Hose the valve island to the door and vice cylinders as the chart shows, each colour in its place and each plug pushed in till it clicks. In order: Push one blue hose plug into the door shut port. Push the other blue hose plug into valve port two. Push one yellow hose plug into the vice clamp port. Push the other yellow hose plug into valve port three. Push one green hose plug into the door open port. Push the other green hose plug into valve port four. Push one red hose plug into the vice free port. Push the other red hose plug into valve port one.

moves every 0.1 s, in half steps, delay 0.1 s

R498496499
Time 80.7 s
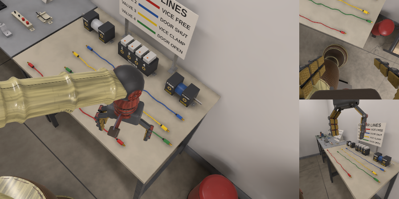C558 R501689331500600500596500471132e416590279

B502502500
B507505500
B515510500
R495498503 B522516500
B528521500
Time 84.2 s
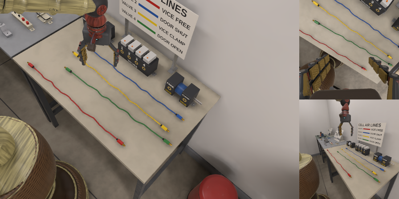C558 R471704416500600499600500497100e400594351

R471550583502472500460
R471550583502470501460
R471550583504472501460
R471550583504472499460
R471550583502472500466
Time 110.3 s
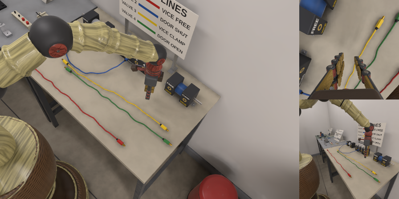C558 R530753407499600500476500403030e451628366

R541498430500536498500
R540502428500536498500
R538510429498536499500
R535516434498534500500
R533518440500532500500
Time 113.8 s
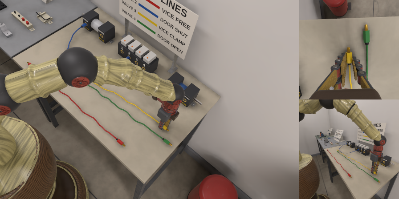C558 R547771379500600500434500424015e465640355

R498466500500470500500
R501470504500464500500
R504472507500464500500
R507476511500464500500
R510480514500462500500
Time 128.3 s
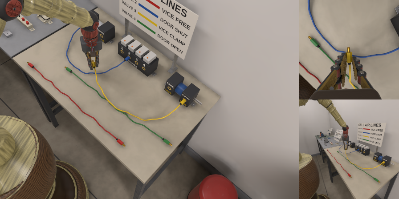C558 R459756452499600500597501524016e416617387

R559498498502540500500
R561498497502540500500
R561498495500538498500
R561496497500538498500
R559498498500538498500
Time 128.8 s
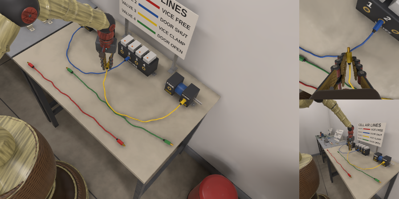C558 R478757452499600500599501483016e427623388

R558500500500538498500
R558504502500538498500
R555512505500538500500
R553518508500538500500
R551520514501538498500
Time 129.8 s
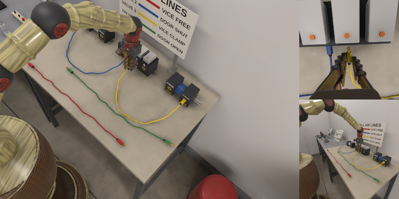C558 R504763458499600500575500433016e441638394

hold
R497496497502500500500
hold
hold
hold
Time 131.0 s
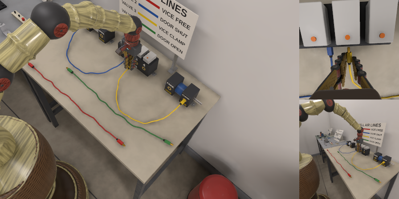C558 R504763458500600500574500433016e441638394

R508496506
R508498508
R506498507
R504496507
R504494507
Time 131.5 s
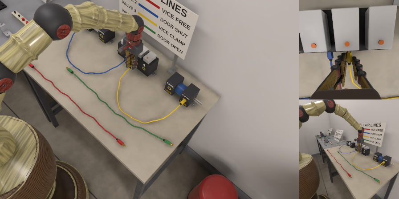C558 R506763460500600500574500433016e442640395

R503496505
hold
hold
R506498507
R509498512
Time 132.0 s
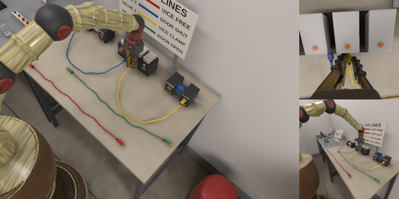C558 R506763461499600500574500433016e443641396

R514498515
R514498515
R514498517503500497500
hold
R506498507
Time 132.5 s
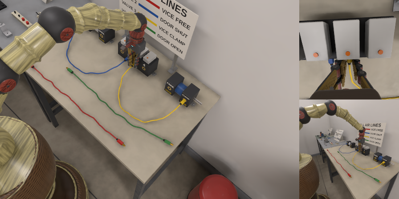C558 R508763463499600499575501433016e445645398

R503496503
R500496500
R495496495
R495496495
R495496495
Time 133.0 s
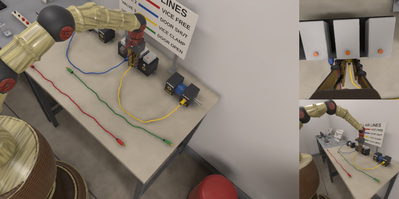C558 R508763463500600501575501433016e444643397

hold
hold
R497496497500500500514
R498496499
hold
R498496500
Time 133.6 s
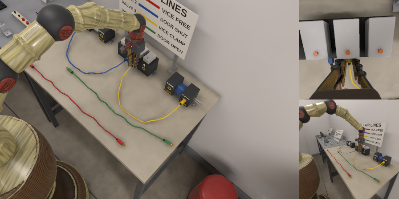C558 R508763463500600501575501433016e443642397

hold
hold
hold
hold
hold
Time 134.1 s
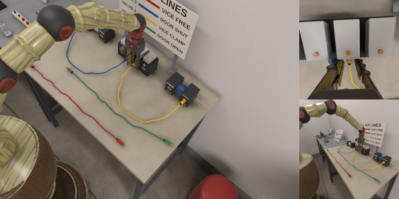C558 R508763463500600501575501433030e443643397

R491484490
R484470483
R471456476500494500500
R458452473500486500500
R449460477500476500500
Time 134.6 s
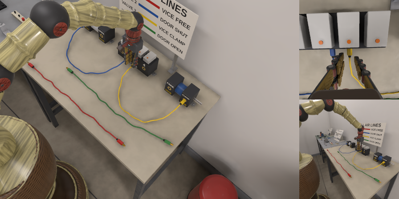C558 R504757460500600501577501436030e441637394

R444472483498468500500
R440484490498464500500
R437490495498464500500
R436496493498464500500
R437496495500464500500
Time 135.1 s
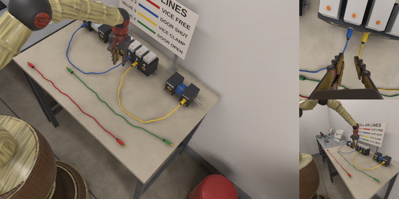C558 R487752456501600500594500465030e429625390

R435496495500464502500
R435496497500464502500
R437498497500464500500
R437498495500464500500
R435498495499464502500
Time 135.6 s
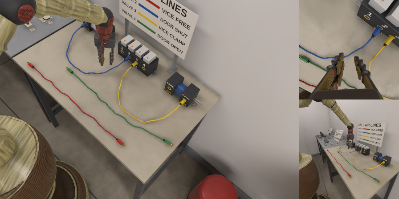C558 R472752456501600501600499495030e422620388

R435496497500466502500
R437498497500466500500
R437498495500464500500
R437498495500464500500
R437498497500464502500
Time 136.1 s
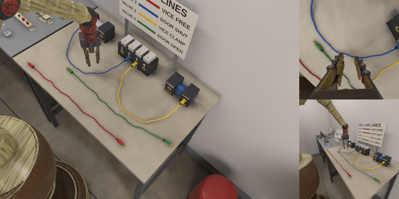C558 R453753455501600501595499532030e412615386

R437498497499464502500
R439502494500464500500
R439506494500464500500
R438510492500464502500
R441512494500464502500
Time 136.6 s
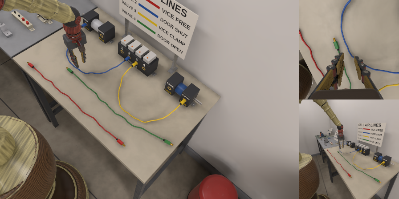C558 R437754454500600500578500562030e404613386

R445518493500468500500
R455518494500478500500
R468512495500488502500
R484504496
hold
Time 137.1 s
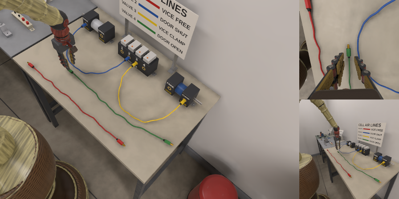C558 R426759453500600500566500575030e400613387

hold
hold
R501498498
hold
R501498498
R503498497
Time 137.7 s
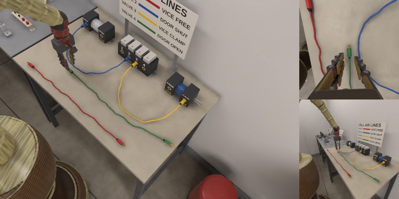C558 R426759453500600500566500575030e400613387

hold
hold
hold
R499516496
R501536496
R501550496
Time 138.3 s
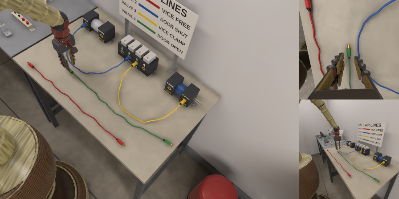C558 R427762453500600500566500575030e401615389

R501550498
R499540496
R499526496
R499510496
hold
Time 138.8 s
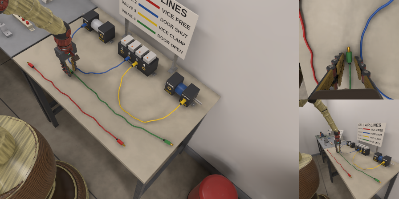C558 R427773453500600500566500575030e403620394

hold
hold
Re504502517
hold
R500498498500500500470
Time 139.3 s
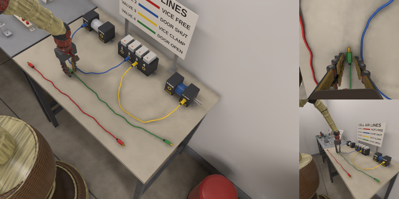C558 R427773452500600500566500575030e404620394

hold
hold
hold
hold
hold
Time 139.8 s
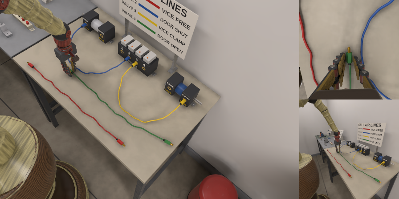C558 R427773453500600500566500575017e404620394

hold
hold
hold
hold
R501490498
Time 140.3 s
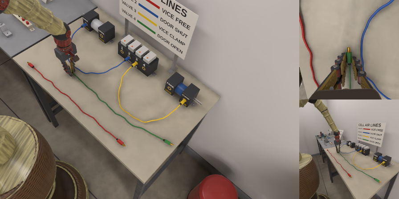C558 R427773453500600500566500575015e404620394

R501476498
R502460500500508500500
R502450501500524500500
R504448509498534500500
R509450518498538500500
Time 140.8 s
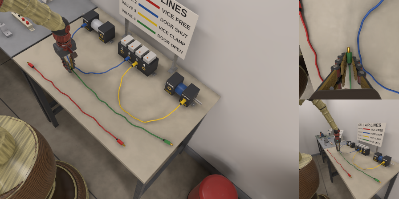C558 R427763453500600500577500564015e402615390

R513460530500538500500
R517470537500538500500
R520480540500536500500
R523488544500536500500
R523496544500538500500
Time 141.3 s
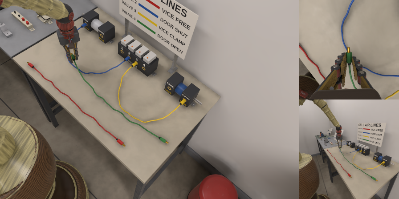C558 R432757464500600500594500534015e403616393

R524496546502538500500
R522496546502538500500
R521496544502538500500
R524496546501536498500
R524498546502536500500
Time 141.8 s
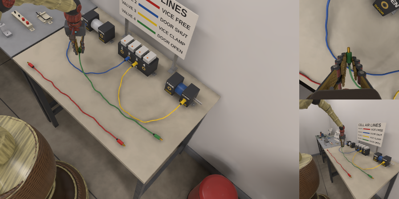C558 R437756476500600500600500502015e406621399

R522498546502538500500
R521500544500538500500
R523502544500538500500
R523506544502538500500
R523512542502538500500
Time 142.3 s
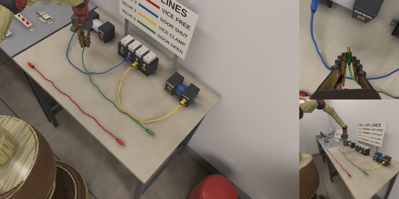C558 R444757489500600499594500467015e410629407

R522520538502536500500
R524520537502536500500
R527518537502538500500
R527514533500530500500
R523506527500516500500
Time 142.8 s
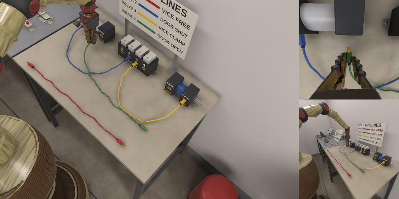C558 R450763500499600500577500436015e414640415

R514500517
R505498505
hold
hold
R500496498
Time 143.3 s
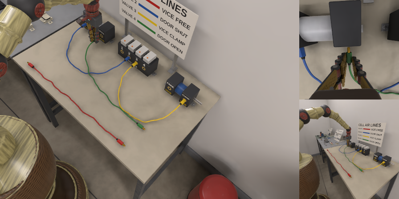C558 R453764503500600500575500433015e416645418

hold
hold
R500494498
hold
hold
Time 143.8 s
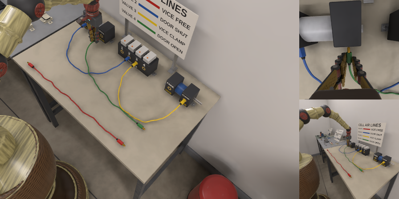C558 R453764503500600500575500433015e416645418

hold
R503498503
R506498509501500498500
R506498509
R505496505
R507496504
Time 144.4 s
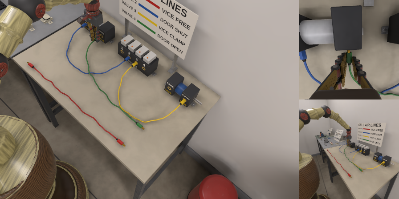C558 R454764505501600500575500433015e416647419

R508496506
hold
hold
hold
R507498504
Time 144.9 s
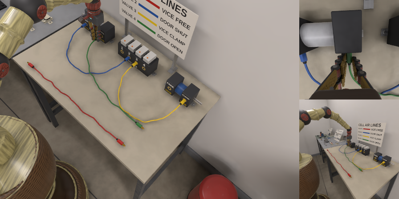C558 R455764506501600500575500433015e417648419

R511498510
R514498515
R516498515
R516498515
R514498515
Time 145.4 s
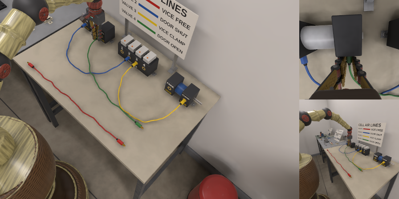C558 R457764508500600499575499434015e418651421

R508498506504500499500
R505498503
R500496498
R497496495
R496496493
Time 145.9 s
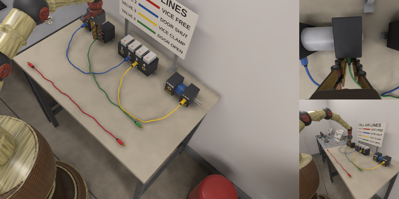C558 R457764508500600500575500434015e418651421

hold
hold
R499496496500500500515
R500496498
hold
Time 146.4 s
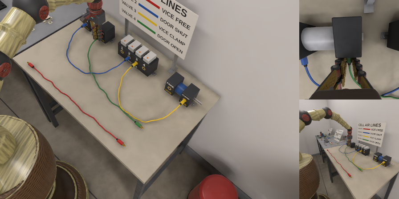C558 R457764508500600501575500434015e418649420

R500496498
hold
hold
hold
hold
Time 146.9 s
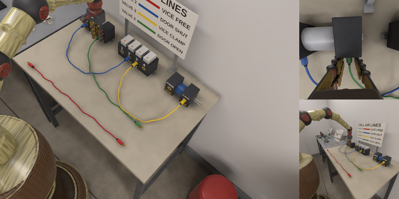C558 R457764508500600501575500434030e418649420

R494482491500500500495
R487466481500502500500
R487446462500508500500
R491440438500514500500
R511454417500524500500
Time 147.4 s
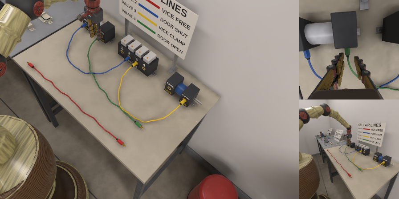C558 R455756503501600501572500431028e416642416

R534474405498532500500
R549492399497536503500
R554498400499538502500
R551500399498538500500
R549496399498536500500
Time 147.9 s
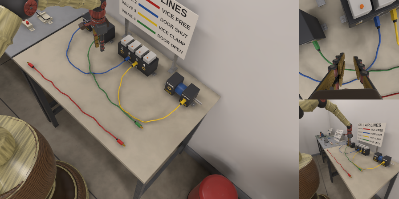C558 R465752477500600501547501412025e419628401

R549496399498536500500
R550496401498536500500
R550498401498536499500
R550498401498536499500
R550498401498536500500
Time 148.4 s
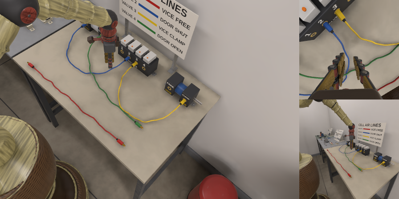C558 R481752448500600501512501401025e426619384

R550496401500536500500
R550498401500536498500
R550496401498536499500
R548498400498536500500
R550498401498536500500
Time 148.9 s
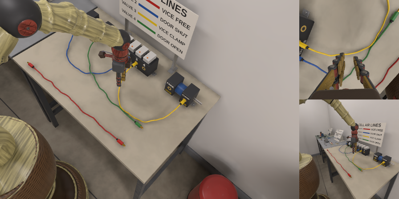C558 R494752424500600501481501402025e430617374

R550498401498536499500
R550498401498536499500
R548500402498536499500
R546504402498534499500
R542512411498532499500
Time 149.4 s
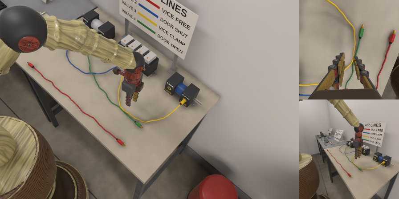C558 R509754394500600501446500416025e438616359

R536516421498528500500
R525516442500518500500
R516514463500510498500
R506506484
hold
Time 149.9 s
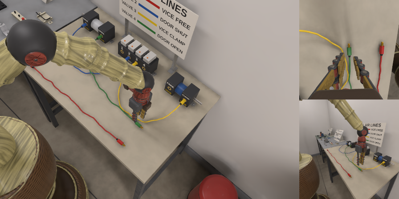C558 R516758381499600501434500425025e443618354

hold
hold
R497496497
hold
R495496497
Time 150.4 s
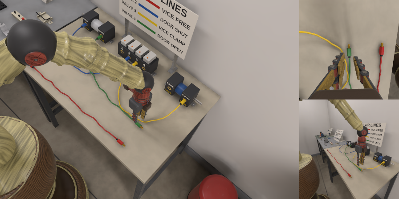C558 R516758381500600500434500425025e443618354

hold
hold
hold
R498514499
R498534499
R498548500
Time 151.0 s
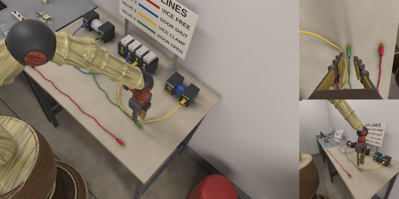C558 R515759381500600500434500425025e443619354

R500550500
R498540499
R495526497
R496510499
hold
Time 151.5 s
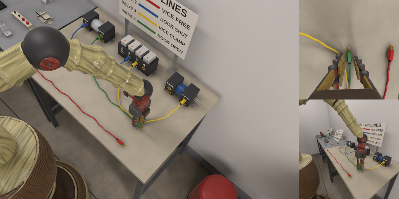C558 R516771381500600500434500425025e449625356

hold
hold
hold
R498498499500500500475
hold
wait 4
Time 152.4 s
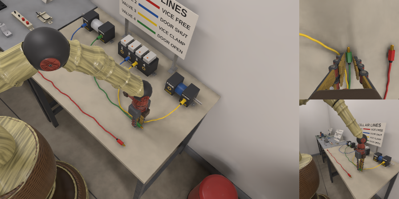C558 R516772381500600500434500425020e449626356

R498496499
hold
hold
hold
R498494499
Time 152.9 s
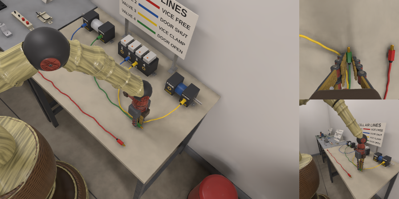C558 R516772381500600500434500425016e449626356

R498482499
R498466500500496500500
R499450504500484500500
R497442511500470500500
R494444526500464500500
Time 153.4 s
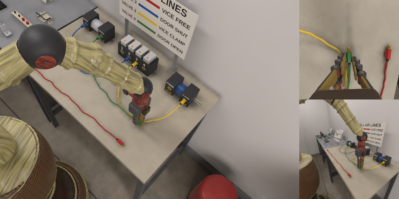C558 R516766381500600500438500422016e446622355

R493454541500462500500
R492470551500462500500
R490484558500462500500
R490492560500464500500
R490496560500464500500
